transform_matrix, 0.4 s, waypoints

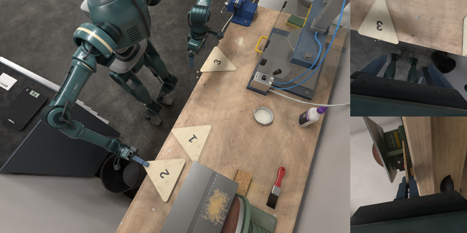R 411 -537 900, 100 0 -1, -1 0 -100, 6. L 417 9 1088, 0 0 -100, 0 -100 0, 110. Camera 633 -510 1752, -24 28 -93, 88 47 -8
right matrix: 0.002 -0.008 1.000 0.411 -1.000 0.000 0.002 -0.537 0.000 -1.000 -0.008 0.900; gripper: 0.006
left matrix: 1.000 0.001 0.000 0.417 0.001 -1.000 0.000 0.009 0.000 0.000 -1.000 1.088; gripper: 0.110

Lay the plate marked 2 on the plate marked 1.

right matrix: 0.014 0.002 1.000 0.410 -1.000 0.004 0.014 -0.380 -0.004 -1.000 0.002 0.911; gripper: 0.000
